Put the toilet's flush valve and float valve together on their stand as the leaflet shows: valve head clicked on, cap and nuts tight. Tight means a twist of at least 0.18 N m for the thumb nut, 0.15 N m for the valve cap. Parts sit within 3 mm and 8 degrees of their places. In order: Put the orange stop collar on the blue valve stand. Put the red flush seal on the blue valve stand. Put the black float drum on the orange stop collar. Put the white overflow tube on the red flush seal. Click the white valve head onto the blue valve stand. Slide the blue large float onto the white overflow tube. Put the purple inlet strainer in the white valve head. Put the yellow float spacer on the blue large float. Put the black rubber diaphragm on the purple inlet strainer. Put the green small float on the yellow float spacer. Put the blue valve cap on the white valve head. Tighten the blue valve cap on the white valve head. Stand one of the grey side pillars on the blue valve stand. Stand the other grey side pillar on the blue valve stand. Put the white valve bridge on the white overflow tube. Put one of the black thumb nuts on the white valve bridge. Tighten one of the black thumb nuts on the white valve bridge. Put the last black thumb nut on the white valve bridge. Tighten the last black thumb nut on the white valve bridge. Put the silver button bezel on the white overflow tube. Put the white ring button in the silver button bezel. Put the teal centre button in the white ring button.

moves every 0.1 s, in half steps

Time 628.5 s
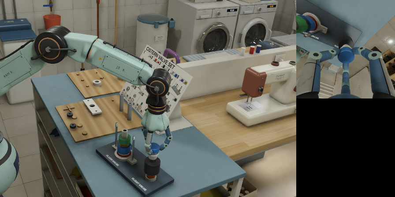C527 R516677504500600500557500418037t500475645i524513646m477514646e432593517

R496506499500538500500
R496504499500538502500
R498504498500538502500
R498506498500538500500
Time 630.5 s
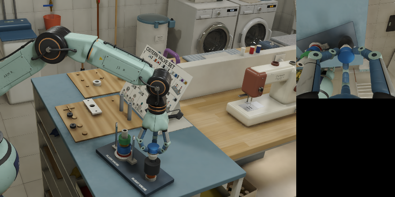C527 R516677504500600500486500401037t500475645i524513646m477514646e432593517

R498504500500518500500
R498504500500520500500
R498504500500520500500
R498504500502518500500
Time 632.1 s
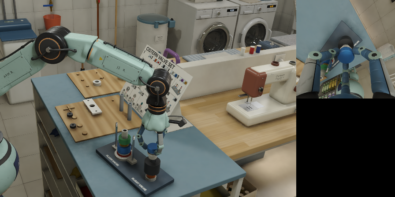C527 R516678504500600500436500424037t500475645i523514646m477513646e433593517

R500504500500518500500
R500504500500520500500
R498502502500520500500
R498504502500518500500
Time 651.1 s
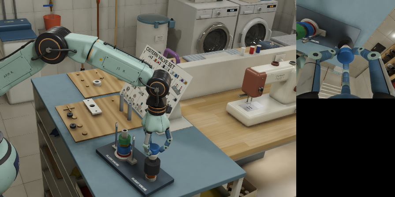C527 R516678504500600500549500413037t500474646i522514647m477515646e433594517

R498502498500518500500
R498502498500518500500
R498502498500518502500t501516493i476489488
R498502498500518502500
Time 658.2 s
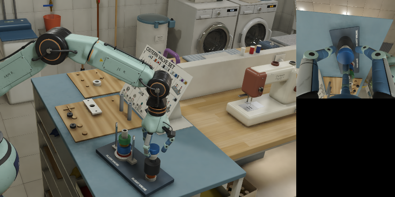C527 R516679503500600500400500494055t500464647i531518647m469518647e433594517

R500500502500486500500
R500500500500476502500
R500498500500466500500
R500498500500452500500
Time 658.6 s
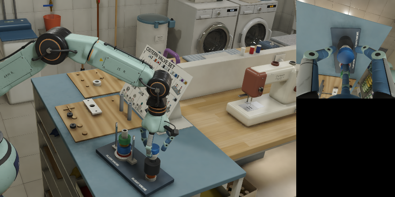C527 R516679503500600500402500480055t500464647i530518647m469518647e433594517

R498498500500436500500
R500500500500418500500
R500500500500404500500
R500502500500396500500
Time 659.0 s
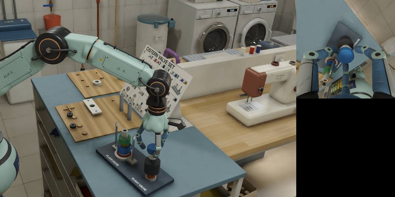C527 R516678504500600500433500426055t500464647i530518647m469518647e433594517

R500500500500396500500
R500500498500396500500
R500498498500394500500
R500500500500396500500
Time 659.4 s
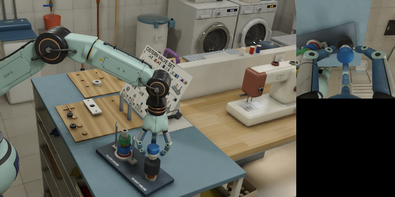C527 R516678503500600500496500400055t500464647i530518647m469518647e433594517

R500500500500394500500
R500500502500394500500
R500500502500396502500
R498500500500396502500
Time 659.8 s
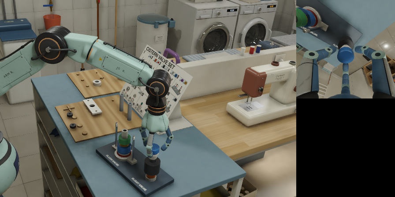C527 R516678504500600500576500435055t500464647i530518647m469518647e433594517

R498502498500394500500
R500500498500394500500
R500500500500394500500
R502502500500396500500
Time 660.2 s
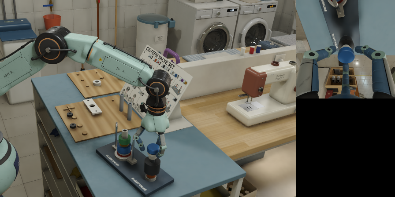C527 R516678504500600500600500509055t500464647i530518647m469518647e432593517

R500502500500394500500
R500500500500396502500
R500498500500396500500
R500500500500392500500
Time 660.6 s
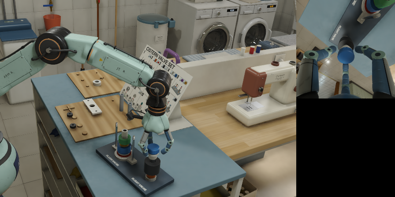C527 R515679504500600500563500578055t500464647i530518647m469518647e433594517

R500500500500394500500
R502500500500396500500
R502500500500394500500
R500500500500394500500
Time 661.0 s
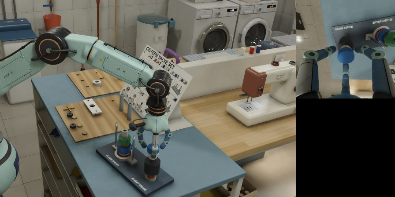C527 R516678503500600500498500600055t500464647i530518647m469518647e433594517

R500500502500396500500
R500500500500408500500
R500500500500422500500
R498500498500440500500
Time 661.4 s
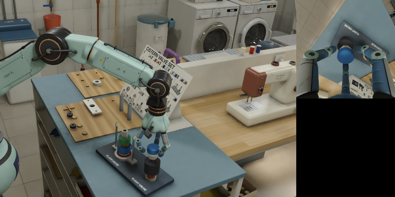C527 R516679503500600500428500569055t500464647i530518647m469518647e433594517

R498498500500456500500
R500498500500472498500
R500500500500484498500
R500500500500492500500
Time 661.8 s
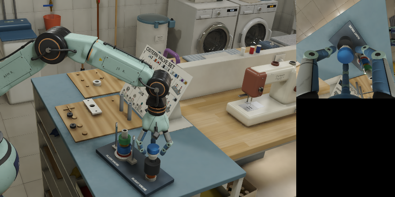C527 R516678503501600500413500549055t500464647i530518647m469518647e433593517

hold
hold
Rt500505500i496497500m504498500
Rm504497500
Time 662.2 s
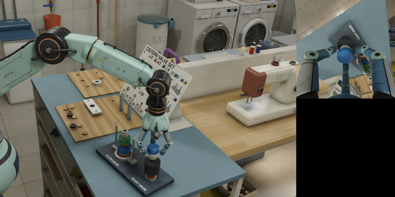C527 R516678503500600500412500548051t500467647i529517647m471517647e433594517

Rt500505500i496497500m504497500
Rt500505500i496497500m504497500
Rt500505500i496497500m504498500
Rt500505500i495497500m504498500
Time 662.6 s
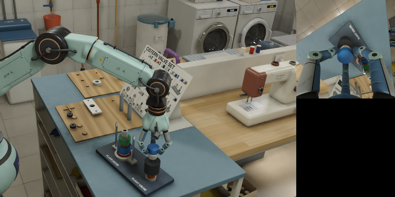C527 R516678503500600500412500548041t500472647i525514647m474514647e433594517

Rt500500499i495498500m501500500
Rt500506497i493496497m507496497
Rt500513495i486492493m515491493
Rt500514495i485491492m516491493
Rt500514495i484491492m517490493
Rt500513496i485492494m515491494
R500500500500502500500
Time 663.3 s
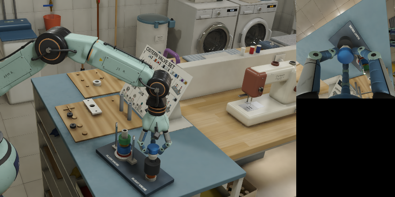C527 R516678503500600500412500548037t500473646i523513646m476514646e433594517

R500500500500504500500i485492493
R500502500500506500500
R500504500500508500500
R500504500500512500500
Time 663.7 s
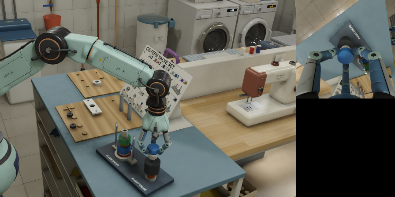C527 R516679503501600500415500552037t500474646i523513646m476514646e433594517

R500504500500514500500t500514495i483490492m517489492
R500504500500516502500t500516494i481488491m519488491
R500502500500516502500t500517493i479487489m521486489
R500502500500516500500
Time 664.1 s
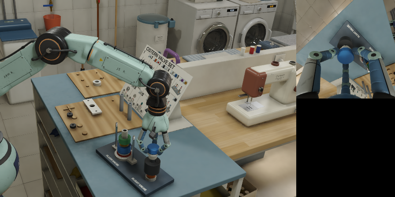C527 R516679503500600500422500562037t500474646i523513646m476514646e433594517

R500504500500518500500
R500502500500518500500
R500502500500516500500
R500502500500516500500
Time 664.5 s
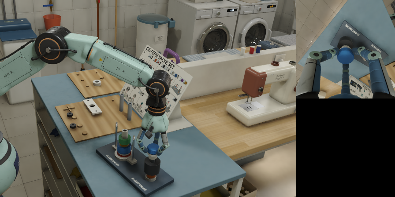C527 R516679503501600500430501572037t500474646i522513646m476514646e433594517

R500504500500516500500
R500502500500516500500
R500502500500516502500
R500502500502516502500
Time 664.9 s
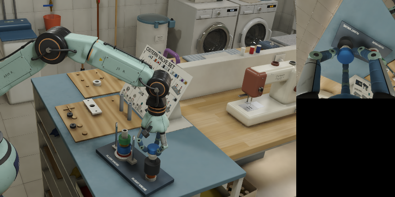C527 R515679503500600500439500580037t500474646i522513646m476514646e433594517

R500504500502516500500
R500502500500516500500
R500502500500516500500
R500502500500516500500
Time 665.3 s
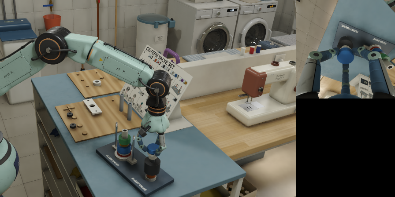C527 R515679503500600500450500586037t500474646i522513646m476514646e433594517

R500502500500516500500
R500502500500516500500
R500502500500516500500
R500502500500516500500
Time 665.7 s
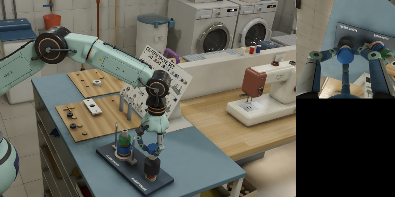C527 R515679503501600500459501591037t500474646i522513646m476514646e433594517

R500502500500516500500
R500502500500516500500
R500502500502516500500
R500502500502516500500
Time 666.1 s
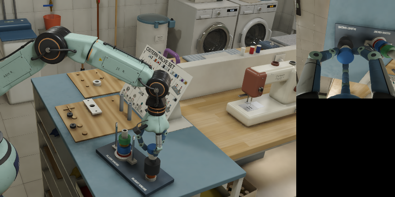C527 R515679503501600500471500596037t500474646i522513646m476514646e433593517

R500504500500516502500
R500502500500516502500
R500502500500516500500
R500502500500516500500
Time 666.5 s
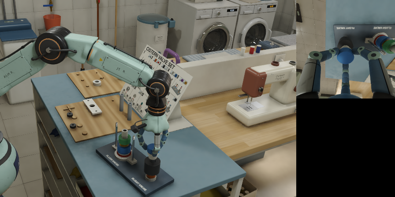C527 R515679504500600500484500599037t500474646i522513646m476514646e433594517

R500502500500516500500
R502502500500516500500
R500502500500516500500
R500502500500516500500
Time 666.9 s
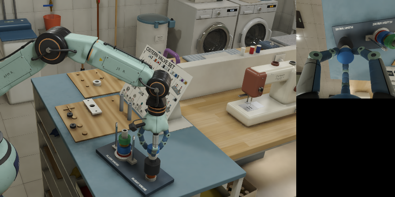C527 R515679504500600499496501600037t500474646i522513646m476514646e433594517

R500502500500516500500
R500502500500516500500
R500502498500516500500
R500502498502516500500
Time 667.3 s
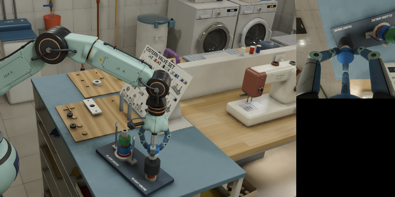C527 R515679504500600499507501600037t500474646i522513646m476514646e433594517

R500502500502516500500
R502502500500516500500
R502502500500516500500
R500502498500516500500
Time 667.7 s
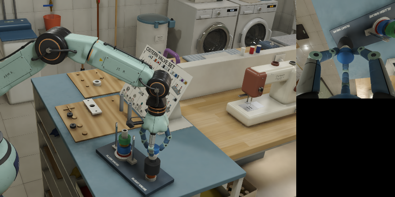C527 R515679504500600500520500598037t500474646i522513646m476514646e433594517

R500502498500516500500
R500502500500518500500
R500502500500518500500
R500502498500516500500
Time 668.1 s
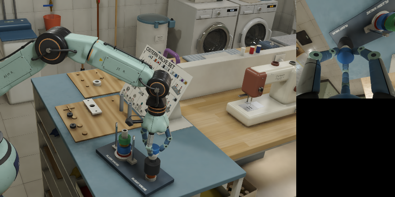C527 R515679504500600500533500595037t500474646i522513646m476514646e433594517

R500502498500516500500
R500502498500516500500
R500502498500516500500
R500502498500516500500
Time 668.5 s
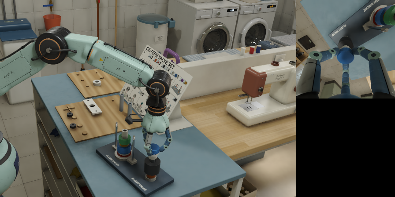C527 R515679504500600499544501590037t500474646i522513646m476514646e433594517

R500502498500516500500
R500502498500516500500
R500502498500516500500
R500502498500516500500
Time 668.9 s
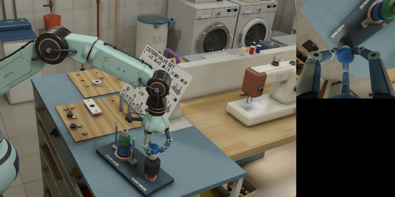C527 R515679504500600499554501584037t500474646i523513646m476514646e433594517

R500502498500516500500
R500502498500516500500
R500502498500516500500
R500502498500516500500
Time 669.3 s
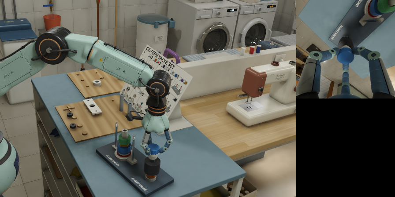C527 R515679504500600499564501577037t500474646i523513646m476514646e433594517

R500502498500516500500
R500502498500516500500
R500502498500516498500m520486490
R500502498500516498500
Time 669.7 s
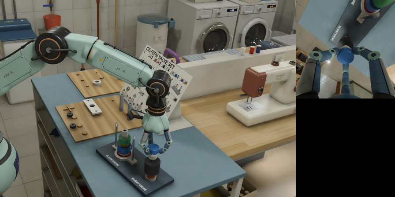C527 R515679504500600500573500569037t500474646i523513646m476514646e433594517

R500502498500516500500
R500502498500518500500
R500502498500518500500
R500502498500516500500
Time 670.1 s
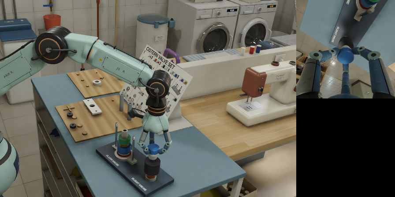C527 R515679504500600499580500560037t500474646i523513646m476514646e433594517

R500502498500516500500
R500502498500516500500
R500502498500516500500
R500502498500516500500
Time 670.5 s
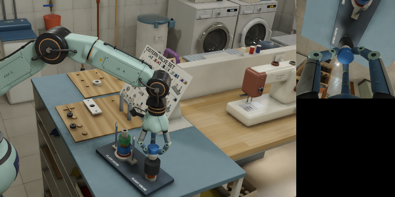C527 R515679504500600499587500549037t500474646i523513646m477514646e433594517

R500502498500516500500m519485490
R500502498500516500500
R500502498500516500500
R500502498500518500500
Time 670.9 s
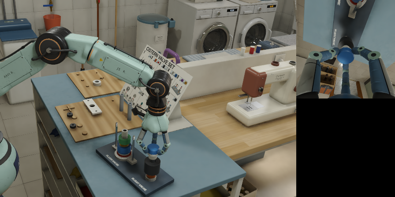C527 R516679504500600499592501540037t500474646i523512646m477514646e433594517

R500502498500518500500
R500502498500516500500
R500502498500516500500
hold
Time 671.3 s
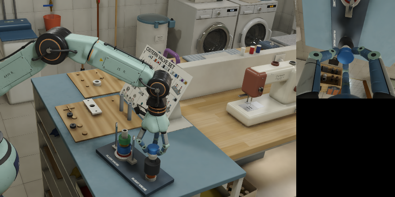C527 R516679504499600500596501527037t500474646i523512646m477514646e433594517

R500502498500504498500
Ri478489489m519484490
hold
hold
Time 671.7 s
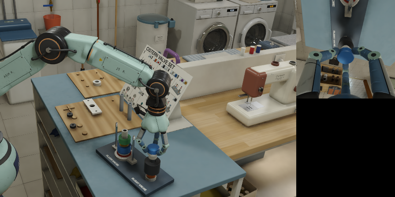C527 R516679504500600500596500526037t500474646i523513646m476514646e433594517

R500502498500502500500
R500502498500504500500
R500502498500506500500
R500502498500508500500
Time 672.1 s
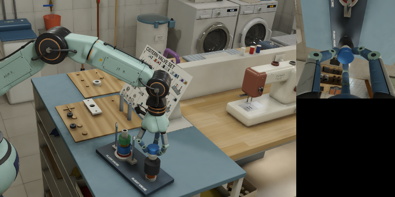C527 R516679504500600500597500524037t500474646i523513646m476513646e433594517

R500502498500510500500
R500502498500510500500
R500502498500510500500
R500502498500510500500
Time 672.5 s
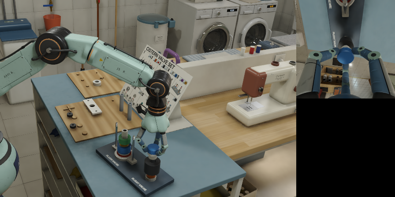C527 R516679504500600500599500516037t500474646i523513646m476513646e433594517

R500502498500510500500
R500502498500510500500
R500502498500510500500
R500502498500510500500
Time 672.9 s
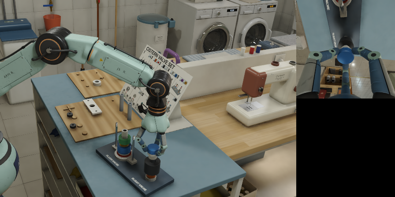C527 R516679504499600500600501509037t500474646i523513646m476513646e433594517

R500502498500510500500
R500502498500510500500
R500502498500510500500
R500502498500510498500
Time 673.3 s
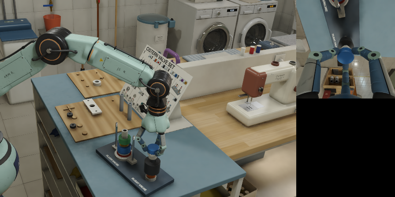C527 R516679504499600500600501503037t500474646i523513646m476513646e433594517

R500502498500510498500
R500502498500510500500
R500502498500510500500
R500502498500510500500
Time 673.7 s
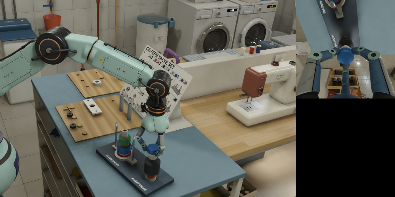C527 R516679504500600500600500495037t500474646i523513646m476513646e433594517

R500502498500510500500
R500502498500510500500
R500502498500508500500
R500502498500510500500
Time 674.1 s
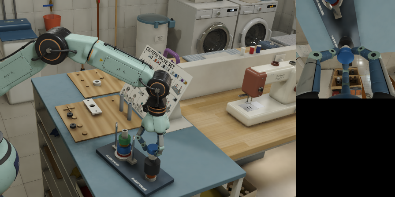C527 R516679504500600500599500489037t500474646i523513646m476513646e433594517

R500502498500510500500
R500502498500510500500
R500502498500510500500
R500502498500510500500
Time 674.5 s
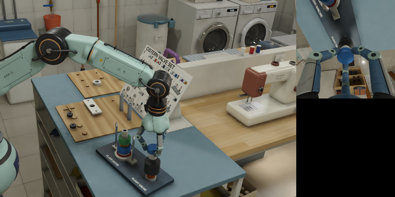C527 R516679504499600500598501482037t500474646i523513646m476514646e433594517

R500502498500510500500
R500502498500510500500
R500502498500510500500
R500502498500510500500
